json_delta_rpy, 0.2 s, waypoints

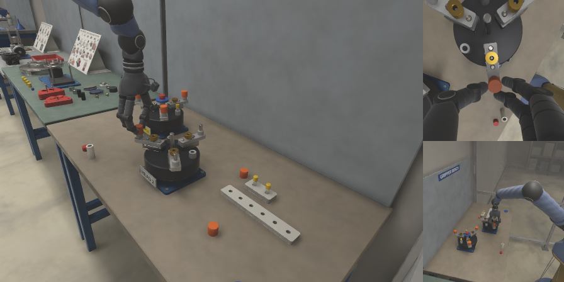R 530 -642 159, -4 1 -100, -95 30 4, 18, tips 0 -22 175, 15 25 178, -15 11 176. Base. Camera -199 -1002 540, 87 13 -48, 18 -98 5

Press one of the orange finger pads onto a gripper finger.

{"arm": {"position": {"x": -1.6, "y": -3.4, "z": 5.4}, "rotation": {"roll": 0.0, "pitch": 0.1, "yaw": 0.0}, "grip": 0.29, "thumb": {"thumb_x": 0.0, "thumb_y": -14.0, "thumb_z": 0.5}, "index": {"index_x": 0.0, "index_y": 9.6, "index_z": 0.0}, "middle": {"middle_x": 0.0, "middle_y": 22.6, "middle_z": 1.1}}, "base": {"forward": -0.1, "left": 0.1, "turn_left": 0.0}}
